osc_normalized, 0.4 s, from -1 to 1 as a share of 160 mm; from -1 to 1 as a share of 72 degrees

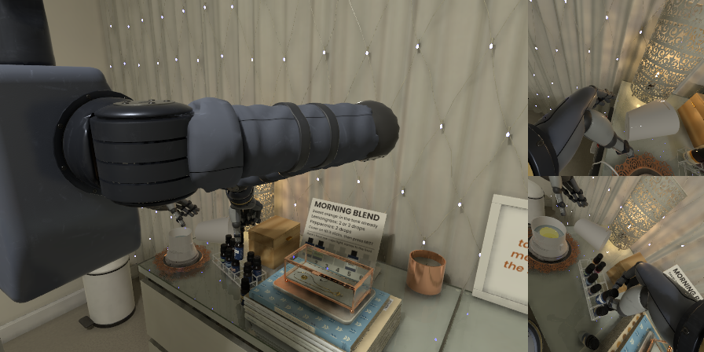R 465 -20 143, -4 1 -100, 90 44 -4, 5, tips 18 34 124, 16 64 125, 6 45 63, -11 43 56, -22 41 51. L 565 289 87, 31 -68 -67, -91 -41 -1, 96, tips 15 12 123, 21 -106 124, 4 -106 125, -13 -106 122, -27 -101 104. Base. Camera -145 -527 545, 78 55 -28, 57 -82 -1

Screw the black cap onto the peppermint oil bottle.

[0.000, 0.000, 0.000, 0.000, 0.000, 0.000, 1.00, 0.000, 0.000, 0.000, 0.000, 0.000, 0.000, 0.000, 0.000, 0.000, 0.000, 0.000, 0.000, 0.000, 0.000, 0.000, 0.000, 0.000, 0.000, 0.000, 0.000, 0.000, -0.99, 0.000, 0.000, 0.000, 0.000, 0.000, 0.000, 0.000, 0.000, 0.000, 0.000, 0.000, 0.000, 0.000, 0.000, 0.000, 0.000, 0.000, 0.000]
